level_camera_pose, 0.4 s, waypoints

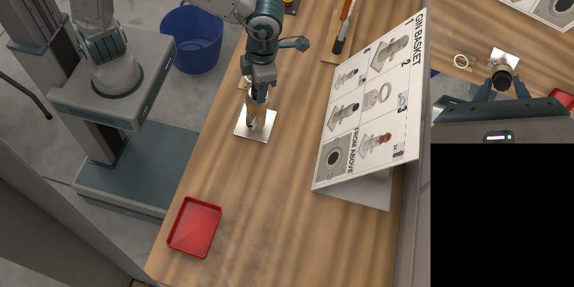R 76 730 566, 0 100 0, 16 0 -99, 48. Camera 889, -4 87 49, 100 4 0
R519683392500600500516500401048

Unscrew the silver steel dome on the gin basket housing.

R519683392500600500432500427048
